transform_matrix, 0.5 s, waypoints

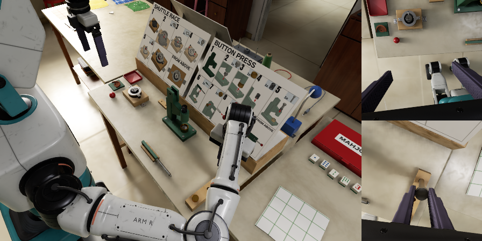R 496 -359 129, 0 0 -100, 16 -99 0, 27. L 379 225 343, 0 0 -100, 0 -100 0, 128. Base. Camera 107 -556 833, 44 49 -75, 74 -67 0
right matrix: 0.987 0.161 0.004 0.496 0.161 -0.987 -0.002 -0.359 0.004 0.002 -1.000 0.129; gripper: 0.027
left matrix: 1.000 0.001 0.000 0.379 0.001 -1.000 -0.001 0.225 0.000 0.001 -1.000 0.343; gripper: 0.128
base: 0.000 0.000 0.000

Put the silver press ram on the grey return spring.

right matrix: 0.987 0.161 0.005 0.499 0.161 -0.987 -0.002 -0.331 0.004 0.002 -1.000 0.205; gripper: 0.000
left matrix: 1.000 0.001 0.001 0.379 0.001 -1.000 0.000 0.225 0.001 0.000 -1.000 0.343
